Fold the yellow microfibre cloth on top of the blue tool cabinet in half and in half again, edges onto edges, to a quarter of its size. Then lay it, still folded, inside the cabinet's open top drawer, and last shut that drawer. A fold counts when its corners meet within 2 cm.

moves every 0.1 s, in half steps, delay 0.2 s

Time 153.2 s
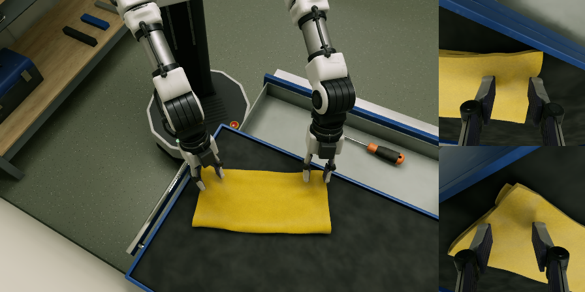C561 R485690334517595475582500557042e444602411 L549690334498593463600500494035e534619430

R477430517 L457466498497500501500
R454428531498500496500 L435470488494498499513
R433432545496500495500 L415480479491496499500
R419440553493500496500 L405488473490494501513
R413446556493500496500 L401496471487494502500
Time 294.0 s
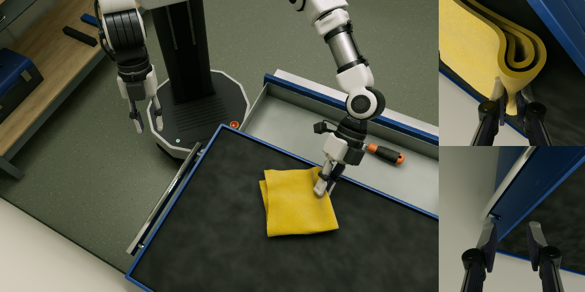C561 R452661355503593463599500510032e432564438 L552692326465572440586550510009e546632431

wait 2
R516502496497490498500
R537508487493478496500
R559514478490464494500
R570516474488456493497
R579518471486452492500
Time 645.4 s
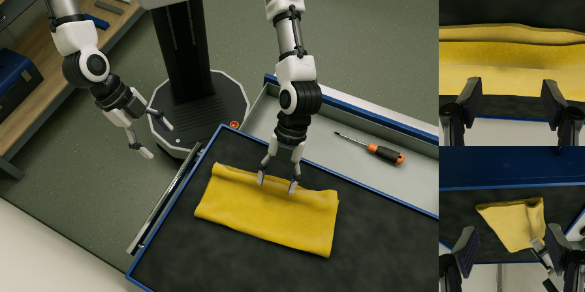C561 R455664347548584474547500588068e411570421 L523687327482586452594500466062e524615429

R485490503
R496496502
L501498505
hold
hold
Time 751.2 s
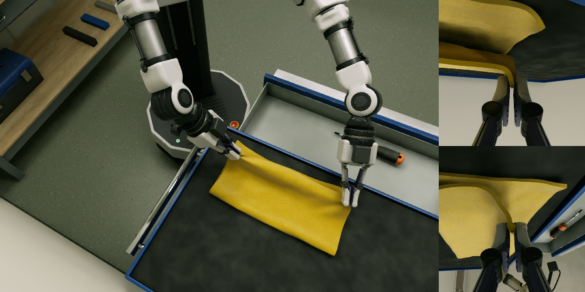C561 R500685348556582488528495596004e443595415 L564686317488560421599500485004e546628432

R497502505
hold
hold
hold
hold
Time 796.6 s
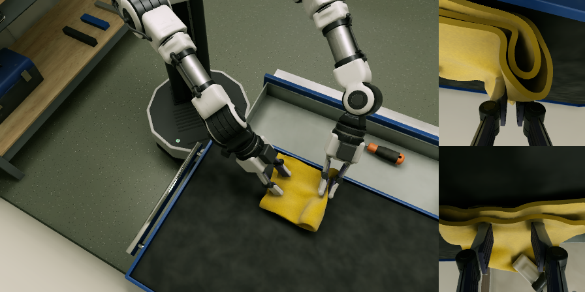C561 R528692331557577471544500590038e453627410 L552688323471570435594508467008e545626432

hold
hold
R494500506498500499490
hold
R496498507
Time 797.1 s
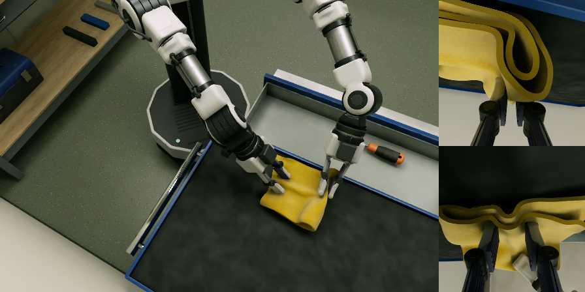C561 R528692331558577472544500590028e453628410 L552688323471570435594508467008e545626432

R496498507500500500497
R494498506500500500490
R495498504500500500491
R495498504500500500494
R494498506500500500495
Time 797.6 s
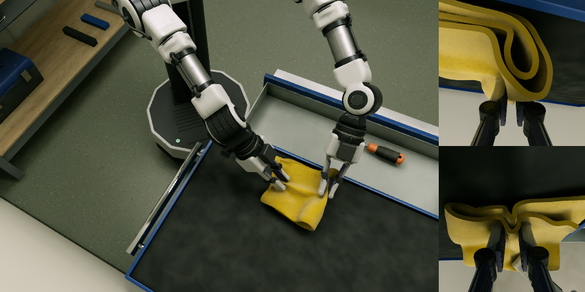C561 R528692331558576471544500590011e453627410 L552688323471570435594508467008e545626432

R494498506500500500495
R496498507500500500495
hold
hold
hold
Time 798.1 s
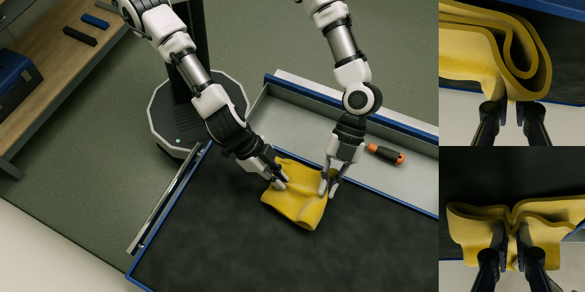C561 R528692331558576471545501590009e453627410 L552688323471570435594508467008e545626432

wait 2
R495484504
R495470504
R494460506
R494462506
R494472506
hold
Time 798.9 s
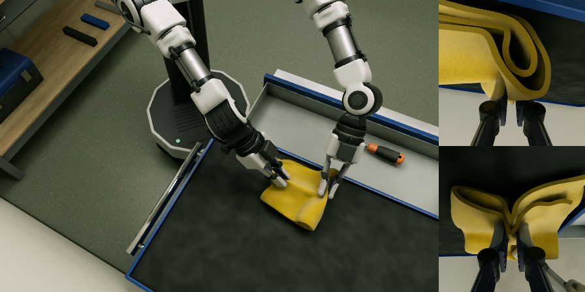C561 R528687331558576471545501589009e453624411 L552688323471570435594509467008e545626432

hold
hold
R495488504 L497484505
R495478504 L495470504
R495466504 L495452504
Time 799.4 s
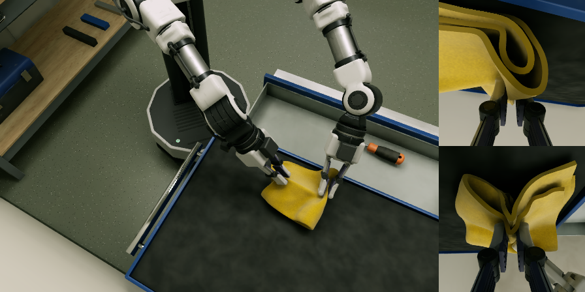C561 R528685331558576471545500590009e453622411 L552688323471570435594509467008e545626432

R495462504 L493446505497500501500
R496458502 L494440503
R496458502503500499500 L495442504
R496456502 L496440502
R496456502 L495442504497500501500
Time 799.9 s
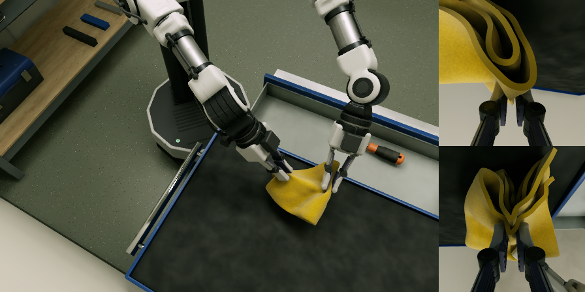C561 R528676331558576471545500590009e452619411 L552676323471569434594508467008e544619433

R495454504498498499500 L496440502495500501500
R495454504 L497442505495500501500
R495452504499500497500 L498438503495500501500
R495456504499500497500 L497444505496500502500
R493464505 L498454503496500502500
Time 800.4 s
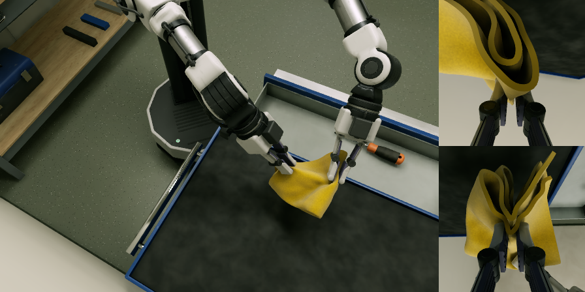C561 R528666330558576472544500590009e452617411 L552662322470567432594508467008e544612434

R494474506 L497470505
R494486506 L497484505497500501500
L495492504
hold
R493498508
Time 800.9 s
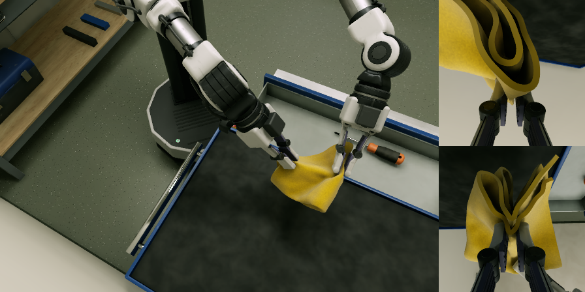C561 R528659330559576471544500590009e451617411 L553654322469565431594509467008e544609435

hold
hold
hold
R491500511 L494498506
hold
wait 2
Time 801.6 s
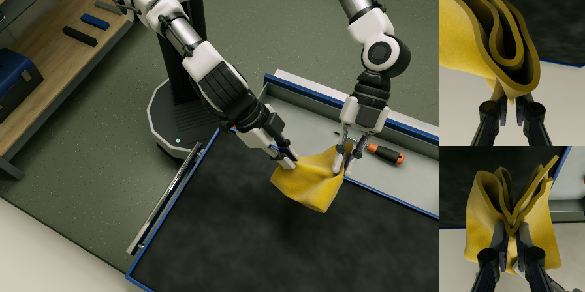C561 R528659330559576471544500590009e451616411 L552654322469565431594509467008e544609435

hold
hold
R501498503
R503498502498500499510
R501500503498500499505
hold
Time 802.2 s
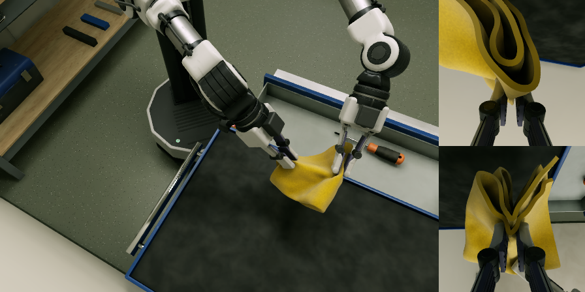C561 R528659330559576471544500590009e451616411 L552654322469565431594509467008e544609435

hold
hold
hold
hold
hold
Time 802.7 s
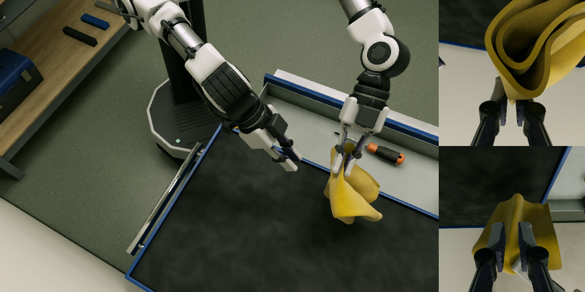C561 R530659329559576471544500590014e451621410 L552654322469565431594509467008e544609435

hold
hold
hold
hold
hold
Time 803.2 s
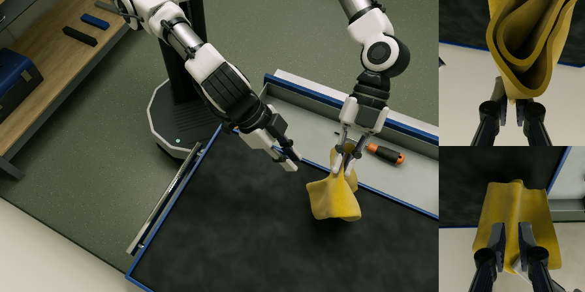C561 R530659329559575471544500590014e451621410 L552654322469565431594509467008e544609435

hold
hold
R491500508500500500504
R488512509
R483528509500502500511
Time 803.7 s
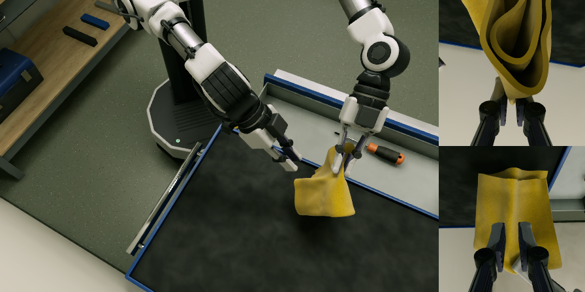C561 R530659329559575471544500590014e451621410 L552654322469565431594509467008e544609435

R479542509
R477550508502502501509
R476558505502502501500
R475560504502502501509
R475558504
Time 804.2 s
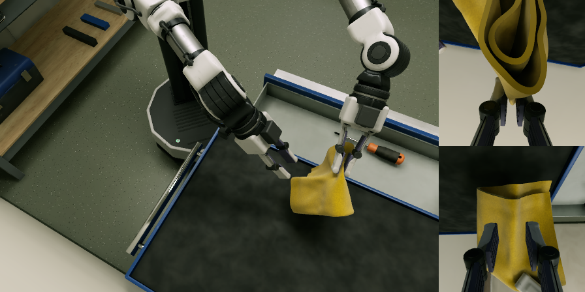C561 R527667329558576471545500589033e451616411 L552654322469565431594509467008e544609435

R476554505500502500504
R481542505
R486530504
R493514505
hold
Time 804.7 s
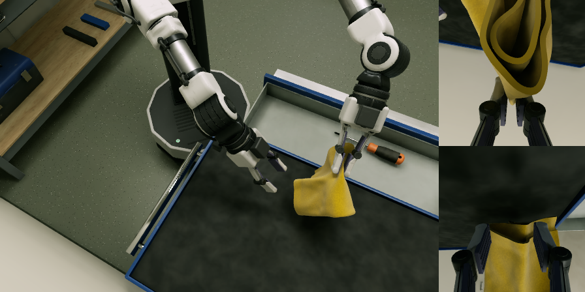C561 R522681329558576470546499589046e450617410 L552654322469565431594509467008e544609435

hold
hold
hold
hold
R496498502
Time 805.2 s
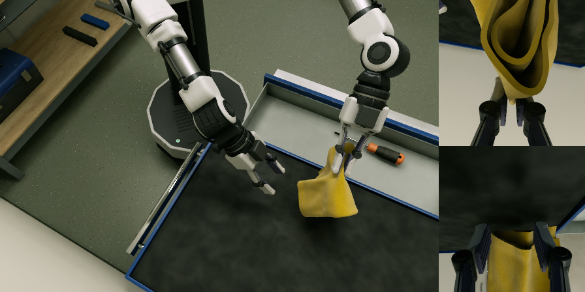C561 R522683329558576470546500589046e450618410 L552654322469565431594509467008e544609435

hold
R496498502
R497496505500500500500
hold
hold
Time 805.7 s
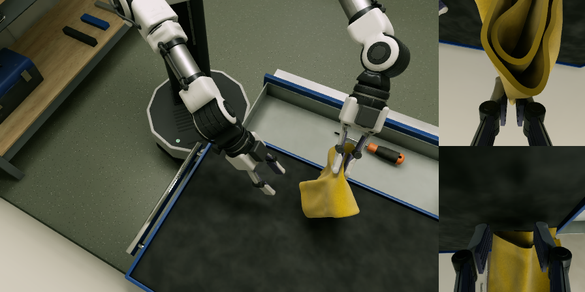C561 R522683329558576470546500589046e450619410 L552654322469565431594509467008e544609435

R495498504
hold
hold
hold
hold
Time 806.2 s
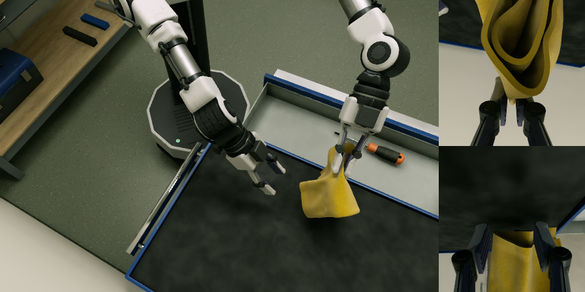C561 R522683328557576470546500589046e450619410 L552654322469565431594509467008e544609435

hold
hold
R477492512502500501500 L485496510501502498500
R457484519501500503500 L475492516503504495500
R434474527501500503500 L462488522502506492500
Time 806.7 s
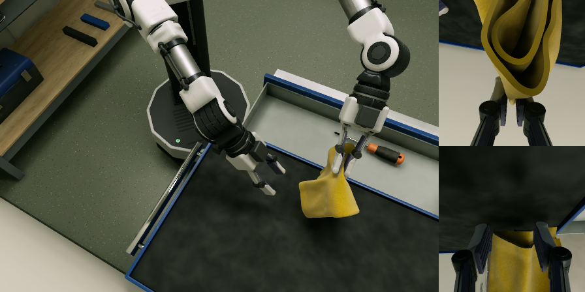C561 R522683328557576470546500589046e450619410 L552654322469565431594509467008e544609435

R421472533502498504500 L454486524502506492500
R417470533502498504500 L451486525503508490500
R417472533501498505500 L450488522505508491500
R419474529501498505500 L453492522505508491500
R415474527504498505508 L452494523505508491500
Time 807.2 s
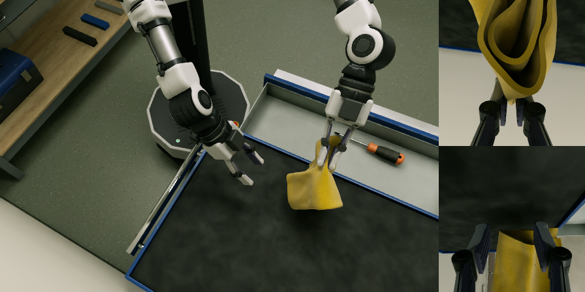C561 R508678334556578471546500589046e445600414 L544652326470568434593504462008e539600437

R414474525504498505500 L451492525503508490500
R414474525502498504517 L449494524502508492500
R413476524502498504500 L449496524502508492500
R414476522502498504511 L449498524502506492500
R414476518502498504500 L450498522502506492500
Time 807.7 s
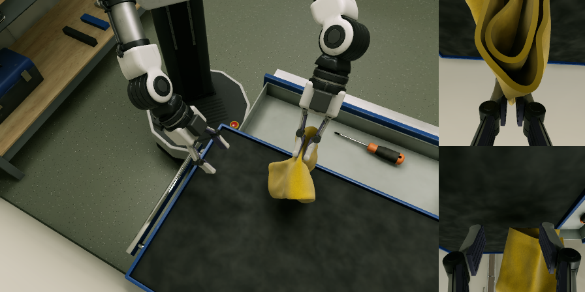C561 R487672339554580473545500589062e435585417 L532650330471573438590498457008e531591440

R414478518502498504511 L449500524502506492500
R414478518502500504500 L449500524502506492500
R414478518501500505511 L449500524502506492500
R414476518501500505500 L451498525502506492500
R417478517502498504505 L454500524504506493500
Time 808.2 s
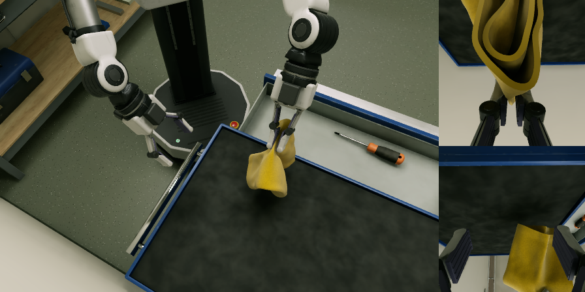C561 R466666344552581475544500590083e419574419 L520651335473576440588493452007e521585443

R435482513 L461500519503506495500
R456488509502500504500 L474500513502504497500
R479494504
L500498504
R502498504499500502500
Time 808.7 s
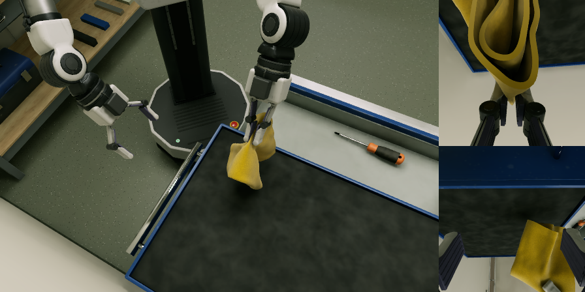C561 R448662347551582476543500590096e403569421 L509651340475578443585489448007e512582445

L501498505
hold
hold
hold
hold
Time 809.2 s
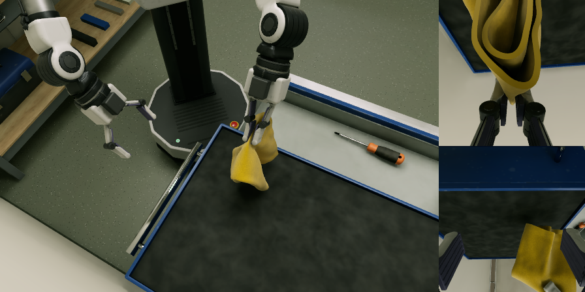C561 R447661347550583476543500590096e402569421 L509651340475578443585490448007e512581445

R504500500 L503500502
L506498501
hold
R503498502
hold
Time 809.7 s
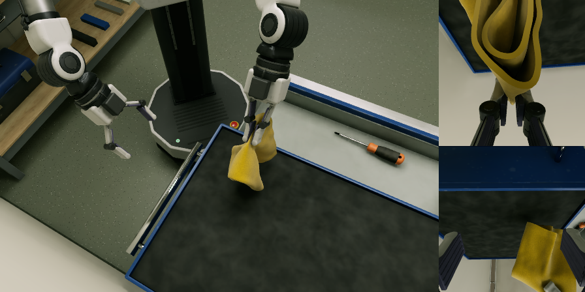C561 R448662346550583476543500590096e403569421 L510651339475579443585490448007e512582445

hold
hold
hold
L501516503498502499500
L503534502
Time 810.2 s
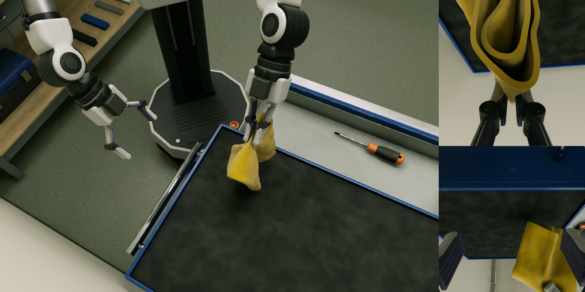C561 R448662346550583476543500590096e403569421 L510651339475578443585490448007e512582445

L515550497500500500500
R501498503 L529554489503498499500
L541554484503496502500
L548550481505496503500
L551546479505494507500
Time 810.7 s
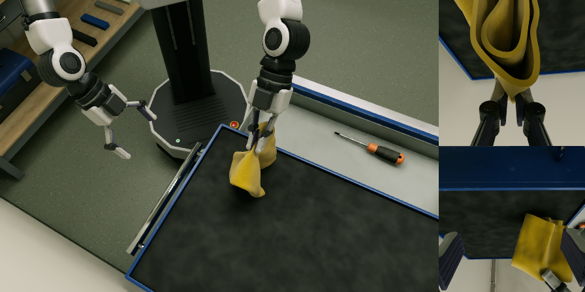C561 R448662346550583476543500590096e403569421 L512659338475579444585490448007e515586442

L553544480505494507500
L553542480504492509500
L553540480503492511500
L553540480500492512500
L555540481499492511500
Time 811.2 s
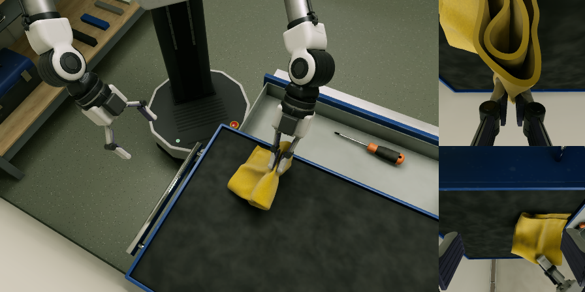C561 R448662346550583476543500590096e403569421 L524671332473580446588497452007e526600435

L555542481496492511500
L555542481494490510500
L554544482491490511500
L549540482491490508500
L539532488490492506500
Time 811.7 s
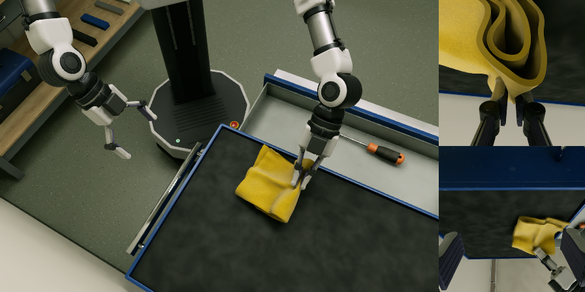C561 R448662346550583476543500590096e403569421 L538682326469577444590506458007e537617431

L526522494493494505500
L513510501
hold
L497498505498498499500
hold
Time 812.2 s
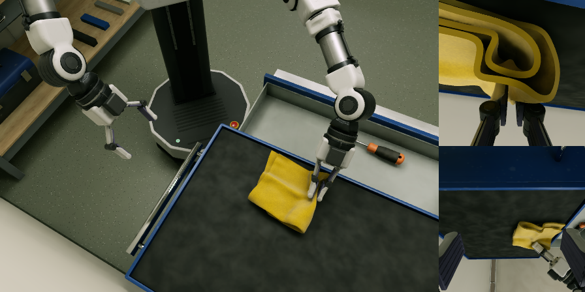C561 R448662346550583476543500590096e403569421 L547690322468572438592508462007e543631430

hold
hold
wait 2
L497496510
hold
hold
